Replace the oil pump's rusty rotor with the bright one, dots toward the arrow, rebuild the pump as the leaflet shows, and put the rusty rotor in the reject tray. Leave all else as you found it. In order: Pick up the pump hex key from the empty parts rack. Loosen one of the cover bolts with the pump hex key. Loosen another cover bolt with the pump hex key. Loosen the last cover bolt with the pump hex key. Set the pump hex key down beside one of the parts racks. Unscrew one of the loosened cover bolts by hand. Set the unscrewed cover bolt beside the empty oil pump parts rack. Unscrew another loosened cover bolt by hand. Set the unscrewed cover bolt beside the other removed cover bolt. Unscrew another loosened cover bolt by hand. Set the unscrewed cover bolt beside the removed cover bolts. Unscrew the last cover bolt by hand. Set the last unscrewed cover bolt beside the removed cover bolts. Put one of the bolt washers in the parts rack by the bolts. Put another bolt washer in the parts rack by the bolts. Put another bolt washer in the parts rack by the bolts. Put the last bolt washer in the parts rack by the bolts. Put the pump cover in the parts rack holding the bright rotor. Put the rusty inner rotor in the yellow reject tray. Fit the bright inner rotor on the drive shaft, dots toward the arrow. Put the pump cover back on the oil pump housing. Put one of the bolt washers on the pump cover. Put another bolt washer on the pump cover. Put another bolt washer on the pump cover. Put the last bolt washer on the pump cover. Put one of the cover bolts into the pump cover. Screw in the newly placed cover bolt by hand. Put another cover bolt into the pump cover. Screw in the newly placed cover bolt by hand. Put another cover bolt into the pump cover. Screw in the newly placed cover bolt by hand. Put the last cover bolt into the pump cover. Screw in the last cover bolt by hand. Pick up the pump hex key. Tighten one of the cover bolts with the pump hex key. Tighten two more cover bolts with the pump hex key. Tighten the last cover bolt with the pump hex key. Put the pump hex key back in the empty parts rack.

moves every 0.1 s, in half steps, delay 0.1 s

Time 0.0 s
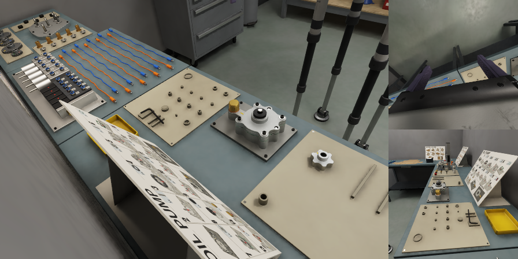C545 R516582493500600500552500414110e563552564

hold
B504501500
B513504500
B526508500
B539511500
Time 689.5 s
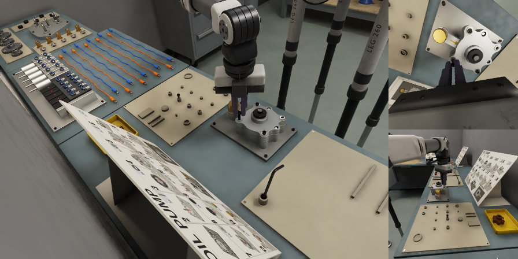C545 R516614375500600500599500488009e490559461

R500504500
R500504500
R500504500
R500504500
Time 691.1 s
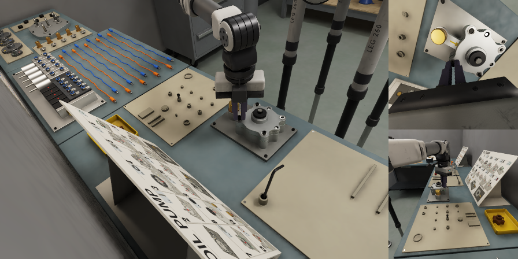C545 R516617375500600500599500488009e490560461

hold
R500504500
R500500500
hold
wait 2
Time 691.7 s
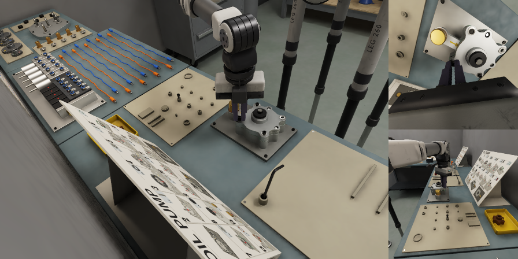C545 R516618375500600500599500488009e490561462

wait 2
R500500498500510500500
R500502498500534502500
R500502500500558502500
R500502500500578500500
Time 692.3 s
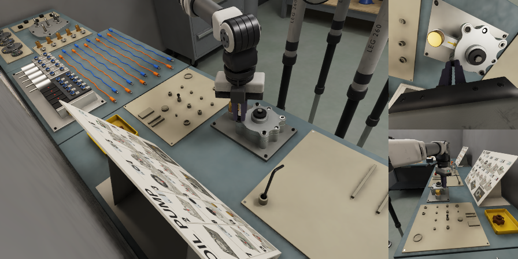C545 R516618375499600500596501472009e490560461

R500504500500590500500
R500502498500594500500
R500502498500594500500
R502502498498592500500
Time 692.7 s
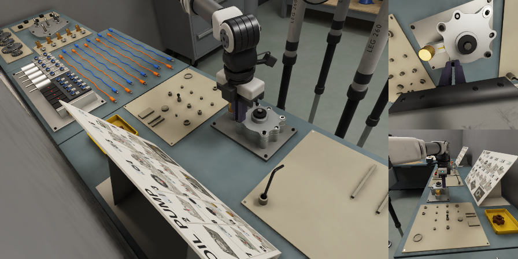C545 R516618375500600501558501418009e490559461

R502502498498592500500
R502502498500594500500
R502502498500594500500
R502502498500592500500
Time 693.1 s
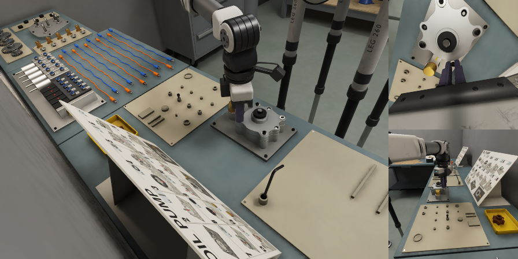C545 R516618375500600501491501400009e491557461

R502502498498592500500
R502502498498594500500
R502502496498594500500
R502502496500592500500
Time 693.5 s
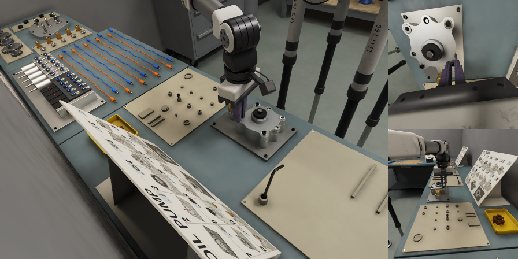C545 R516618375500600501429501430009e491555461

R502502496500592500500
R500502496498594500500
R500502496498594500500
R500502496498594500500
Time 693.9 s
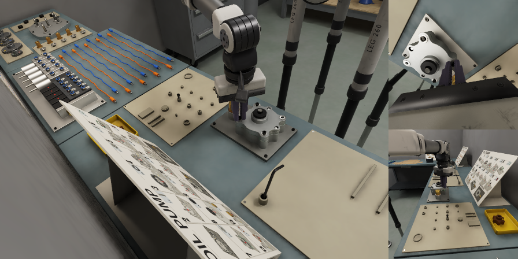C545 R516618375500600501400500492009e491552461

R500502496498592500500
R500502496498592500500
R500502496500594500500
R500502496500594500500
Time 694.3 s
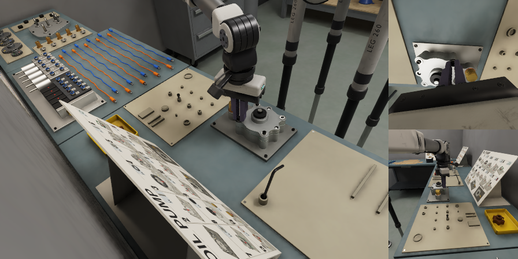C545 R516618375501600501419500558009e491550461

R500502496498594502500
R500502496498592502500
R498502496500592500500
R498502496500594500500
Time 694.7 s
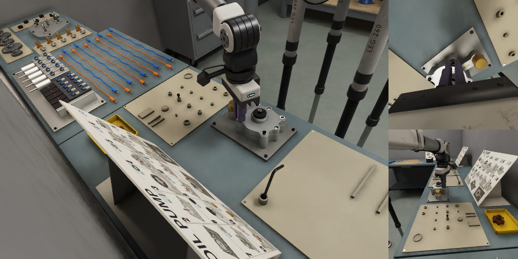C545 R516618375501600500475500597009e492547461

R498502496498594502500
R498502498498592502500
R498502498500582500500
R498502498500566500500
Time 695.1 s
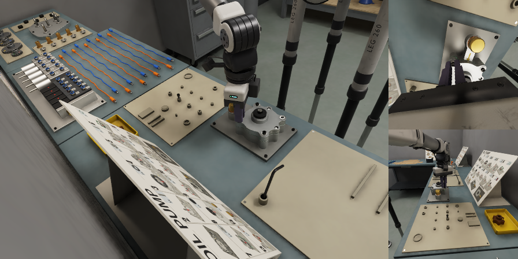C545 R516618375500600500543500590009e493543461

R500502498500540500500
R500502498498516500500
hold
hold
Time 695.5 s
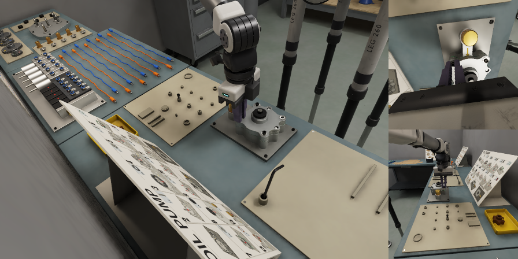C545 R516618375500600500564500577009e493541461

R498502498500498500507
hold
hold
R500502500500500500500
R500500500500492500500
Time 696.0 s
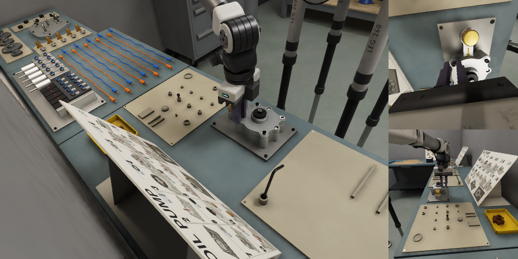C545 R516618375500600500564500577016e493541460

R500500500500468500500
R500500500500440500500
R500500500500416500500
R500498500500400500500
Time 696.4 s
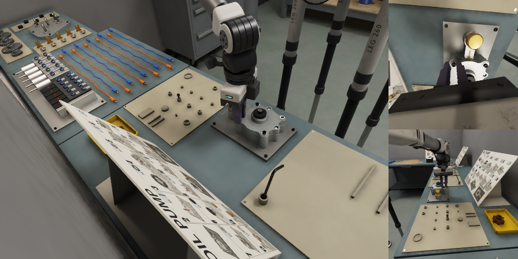C545 R516619375501600500544500590016e493543460

R500498500500394500500
R500500500500394500500e496522504
R500500500498394500500
R500500500500394500500
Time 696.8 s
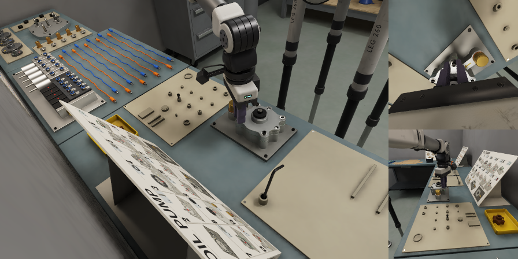C545 R516618375501600500469500595016e492546461

R502500500500394500500
R502500500500392500500
R500500502500392500500
R500500500500394500500
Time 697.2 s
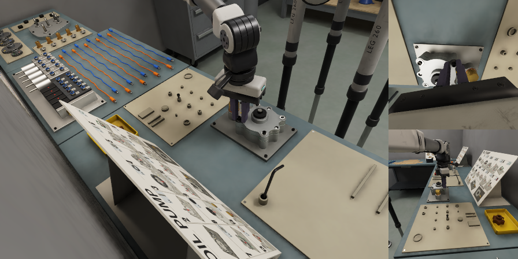C545 R516618375501600500410500543016e491549461

R500500500500394500500
R498500500500394500500
R498500500500394500500
R500500500500394498500
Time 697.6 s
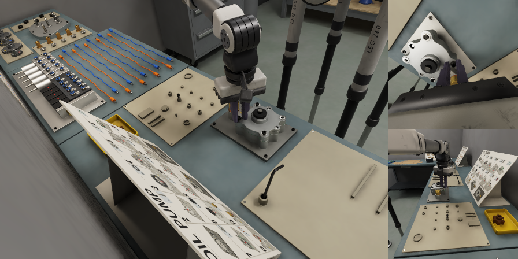C545 R516618375500600501406500465016e491552461

R500500500500392498500
R500500500500392500500
R500500500500394500500
R500500500500394500500
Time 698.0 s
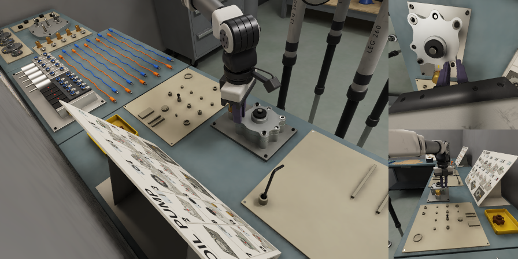C545 R516618375500600501461501408016e491554461

R500500500500394500500
R500500500500394500500
R502500498500392500500
R500500500500392500500
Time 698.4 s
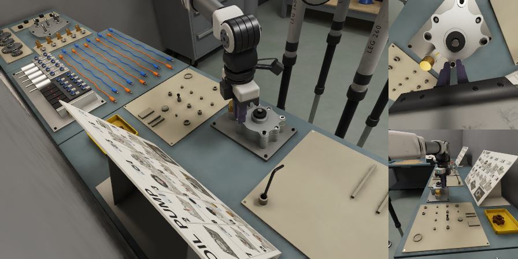C545 R516618375500600500538501408016e491555461

R500500500500394500500e498516502
R500500500500402500500
R500500498500420500500
R500500498500444500500
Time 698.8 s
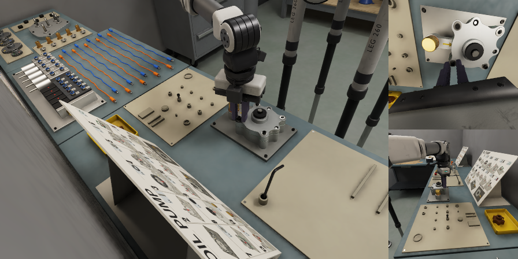C545 R516618375500600500592500462016e490558461

R500500500500472500500
hold
hold
R500500500500500500494
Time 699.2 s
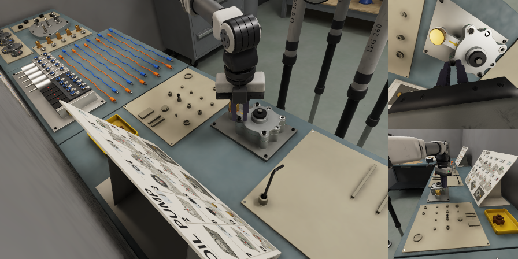C545 R516618375500600500599500487016e490558461

hold
hold
hold
R502500500500500500497
hold
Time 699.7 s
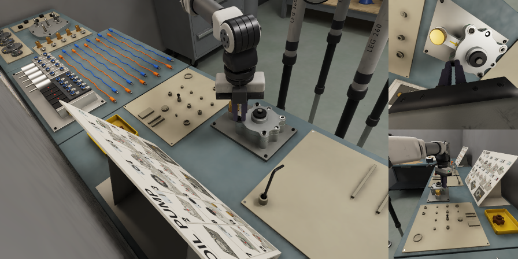C545 R516618375499600500599500487009e490558461

R502500500500502500497
R500500500500520500500
R500500500500544498500
R502500500500572498500
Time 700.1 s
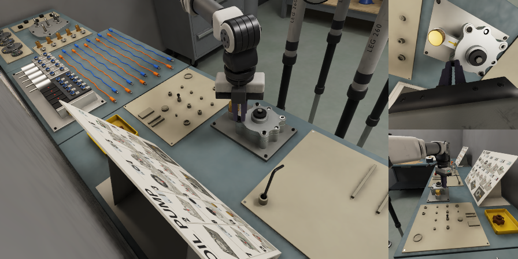C545 R516618375499600500597501477009e490558461

R502500500500594500500
R502500500500604500500
R502500500500608500500
R502500500500608500500e500498498
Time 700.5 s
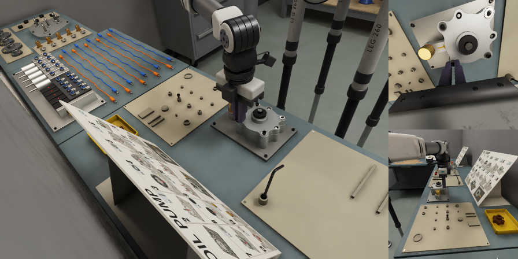C545 R516618375499600500559500419009e491556462

R502500500500606500500
R502500498500606498500
R502500498500606498500
R504500496500608500500
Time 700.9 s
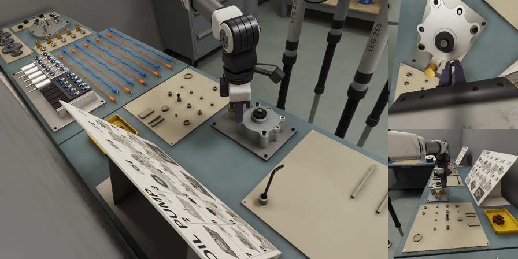C545 R516618375500600501482501402009e491555461

R504500496500608500500
R504500496498606500500
R502500496498606500500
R502500496498606500500
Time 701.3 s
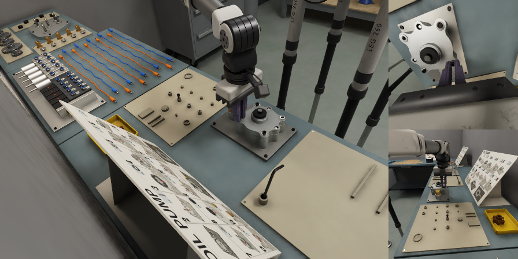C545 R516618375500600501417501445009e491553461

R502500494498608500500
R502500494498608500500
R502500494498606500500e502496500
R500500494498606500500
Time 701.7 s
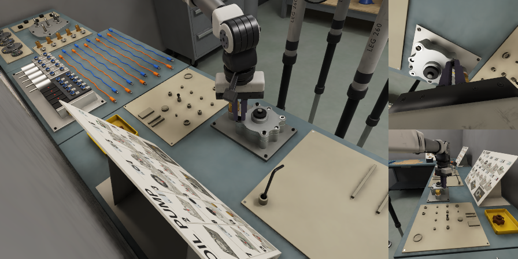C545 R516618375501600501402500522009e491550461

R500500494498608500500
R500500494498608502500
R500500494498606502500
R498500494498606500500
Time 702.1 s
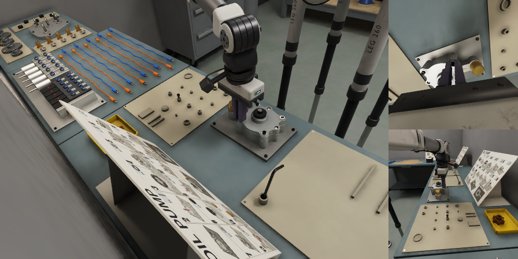C545 R516618375501600501448500586009e492547461

R498500496498606500500e500490498
R498500496500608502500
R498500498500606502500
R498500498498590500500
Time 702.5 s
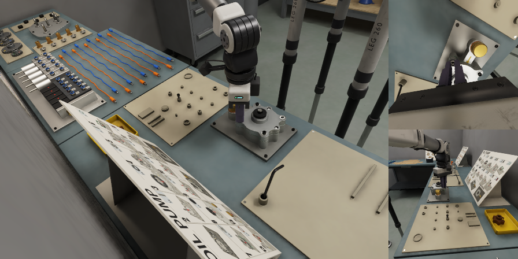C545 R516618375500600500526500597009e492544460

R498500498498570500500
R498500498500542500500
hold
hold
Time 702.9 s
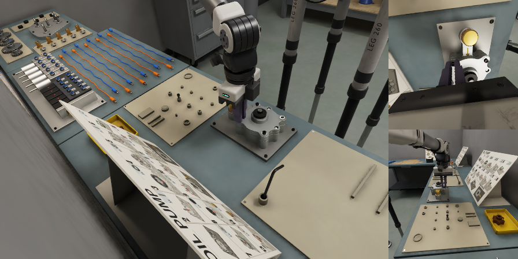C545 R516618375501600500565500576009e493542460

R500500500500500502507
hold
hold
hold
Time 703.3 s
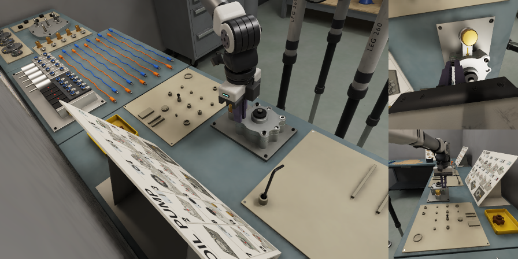C545 R516618375500600500565500576009e493541460

hold
hold
R500500500500498500500
R498500500500480500500
R498500500500456500500
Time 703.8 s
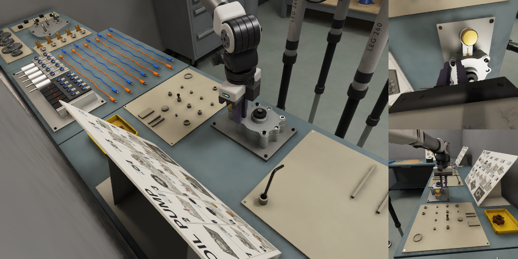C545 R516618375500600500564500576016e493541460

R500500500500428498500
R500500500500406498500
R498500500500396500500
R500500500498394500500
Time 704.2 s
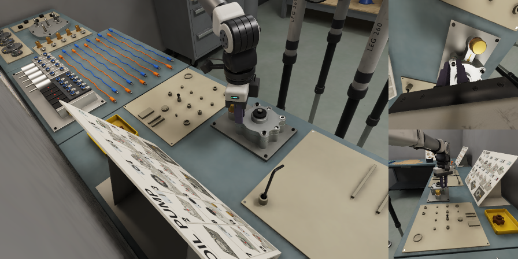C545 R516618375501600500519500598016e492543461

R500500500498392500500
R500500500500392500500
R500500500500394500500e496518498
R500500500500394500500
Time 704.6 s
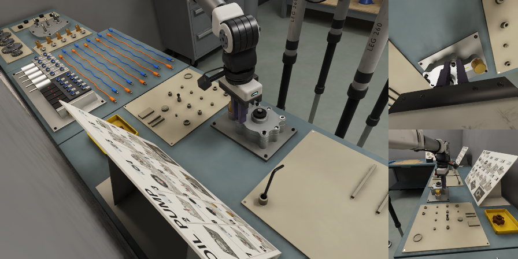C545 R516618375501600500442500582016e492546461

R500500500500394500500
R500502500500392500500
R500500500500392500500
R500500500500394500500e500516502
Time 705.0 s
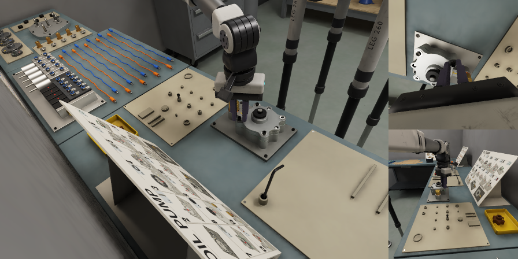C545 R516618375501600501401501515016e491549461

R500498500500394500500
R500498500500394500500
R500498500500392500500
R500502500500392498500
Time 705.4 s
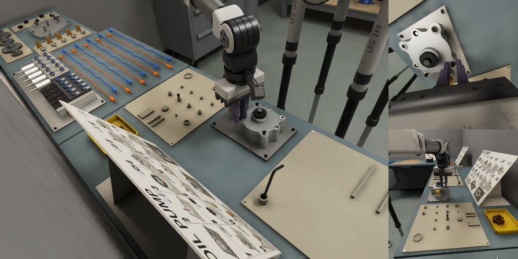C545 R516618375500600501420500439016e491552461

R500502500500394498500
R500500500500394500500
R500500500500394500500
R500500500500392500500
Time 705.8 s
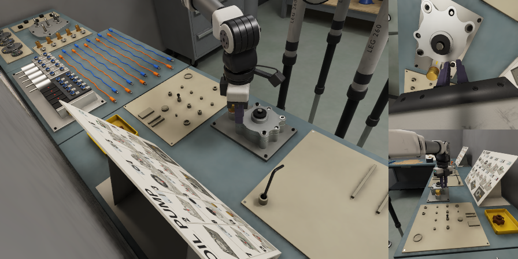C545 R516618375500600501489501401016e491554461

R498500500500392500500
R500500500500394500500
R500500500500394500500
R500500500500394500500
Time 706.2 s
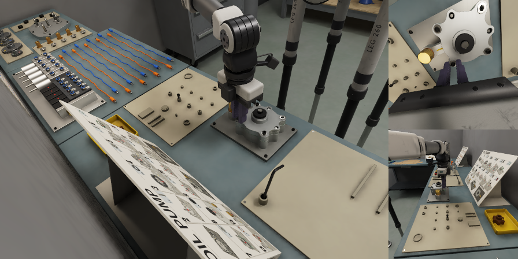C545 R516618375499600500564501423016e491555461

R500500500500410500500
R500500500500430500500
R500500500500458500500
hold
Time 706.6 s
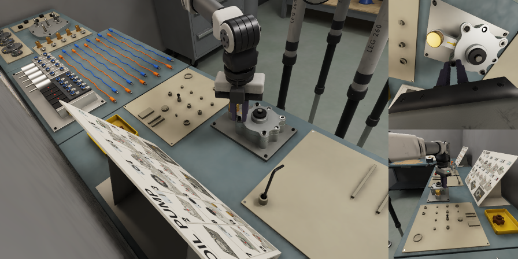C545 R516618375500600500598500480016e491556462

hold
R500500500500500500494
hold
hold
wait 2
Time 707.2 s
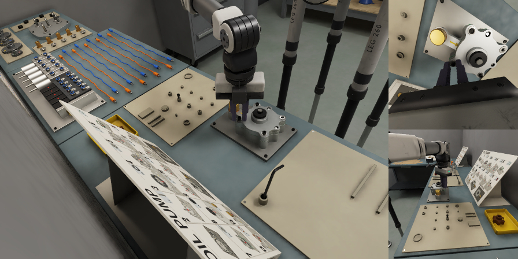C545 R516618375500600500599500487016e491557462

R500500500500500500497
hold
R500500500500500500497
R500500500500502500500
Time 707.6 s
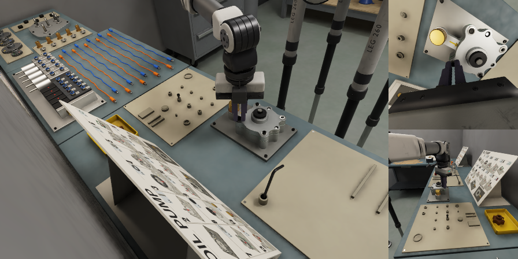C545 R516618375500600500599500487009e491557462

R500500500500520500500
R500500500500544500500
R500502500500572500500
R500502500500594500500
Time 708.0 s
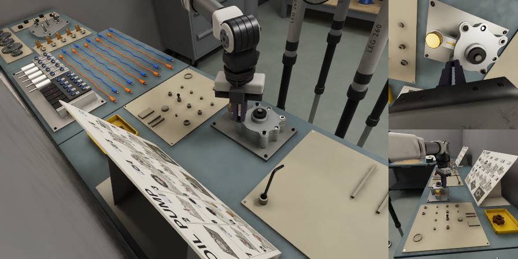C545 R516618375500600500593500465009e491556462

R500502500500604500500
R500502500500608500500
R500502498500608500500
R502502498500606500500
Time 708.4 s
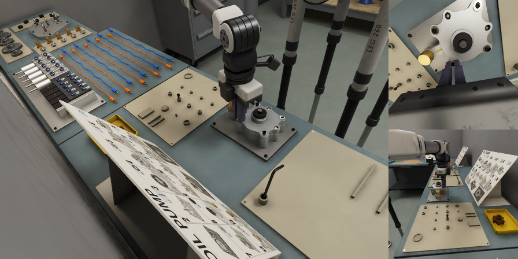C545 R516618375499600500541500409009e491554462

R502502498500606500500
R502502498500606500500e500498498
R502502498500606500500
R502502496498608500500
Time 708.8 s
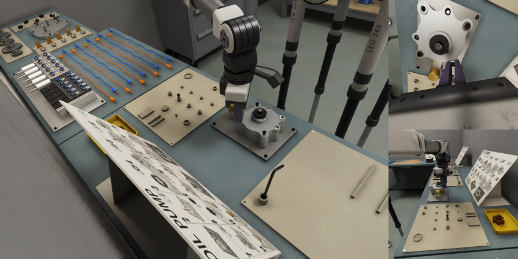C545 R516618375500600501463501407009e491552461

R502502496498608500500
R502502496498606500500
R502502496498606500500
R502502496498608500500
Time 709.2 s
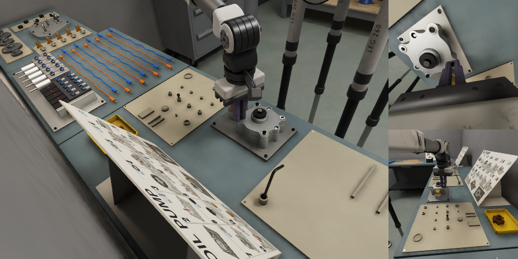C545 R516618375500600501407500463009e491549461

R500502496498608500500
R500502494498606500500
R500502494498606500500
R500502496498606500500
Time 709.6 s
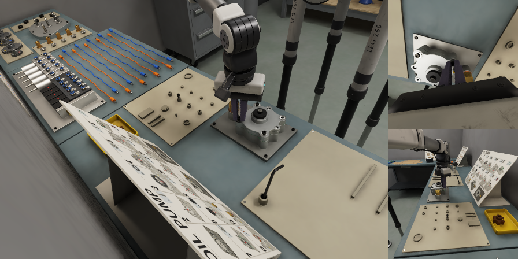C545 R516618375500600501409500541009e492546461

R500502496498608500500e502492500
R500502496498608500500
R500502496500606500500
R500502496500606500500
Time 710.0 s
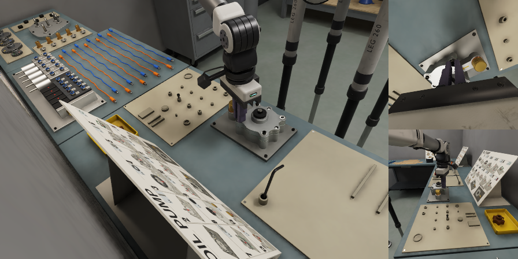C545 R516618375501600500467500594009e493543461

R498502496498608500500
R498502496498606502500
R498502498500590502500
R498502498500570500500
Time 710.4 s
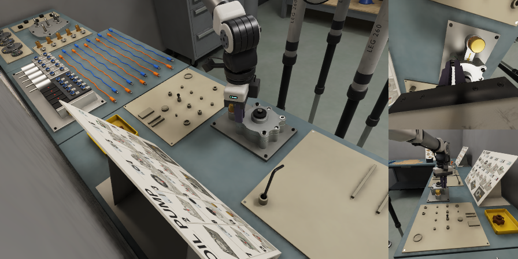C545 R516619375500600500543500590009e494538460

R498502498500542500500
hold
hold
R500500500500500500500
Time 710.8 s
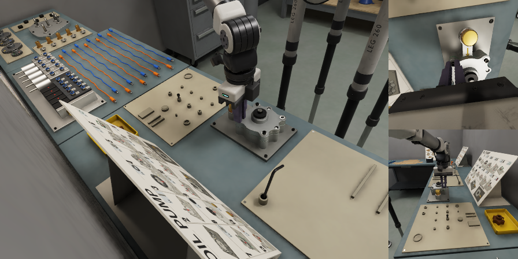C545 R516619375500600500565500576009e494536459

hold
hold
hold
R500500500500500500507
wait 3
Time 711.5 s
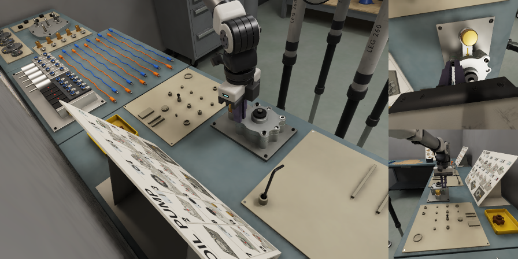C545 R516619375500600500565500576009e494536459

hold
hold
hold
R500502498500484500500
R498502498498460500500
